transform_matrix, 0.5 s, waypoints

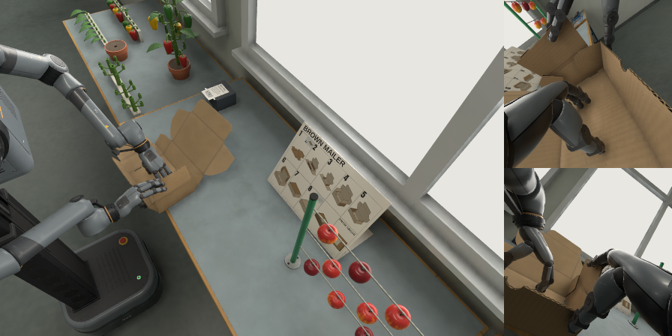R 364 -151 907, 74 10 -67, 67 0 74, 96, tips 17 -14 122, 29 106 123, 6 108 125, -18 107 121. L 417 -23 818, 1 -1 -100, -30 95 -1, 76, tips 17 1 124, 28 -92 125, 6 -92 124, -17 -93 121. Base. Camera 324 -862 1895, 34 50 -80, 84 -54 2
right matrix: -0.079 0.671 0.737 0.364 0.995 0.004 0.102 -0.151 0.065 0.741 -0.668 0.907; gripper: 0.096; thumb: 0.017 -0.014 0.122; index: 0.029 0.106 0.123; middle: 0.006 0.108 0.125; ring: -0.018 0.107 0.121
left matrix: -0.955 -0.298 0.009 0.417 -0.298 0.955 -0.011 -0.023 -0.005 -0.013 -1.000 0.818; gripper: 0.076; thumb: 0.017 0.001 0.124; index: 0.028 -0.092 0.125; middle: 0.006 -0.092 0.124; ring: -0.017 -0.093 0.121
base: 0.000 0.000 0.000

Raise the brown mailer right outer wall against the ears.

right matrix: -0.306 0.753 0.582 0.378 0.949 0.192 0.251 -0.135 0.077 0.629 -0.773 0.901; thumb: 0.017 -0.013 0.122; index: 0.029 0.107 0.123; middle: 0.006 0.107 0.124
left matrix: -0.953 -0.304 0.002 0.415 -0.304 0.953 -0.014 -0.016 0.002 -0.014 -1.000 0.806; gripper: 0.082; thumb: 0.019 0.005 0.122; middle: 0.006 -0.094 0.125; ring: -0.016 -0.093 0.121
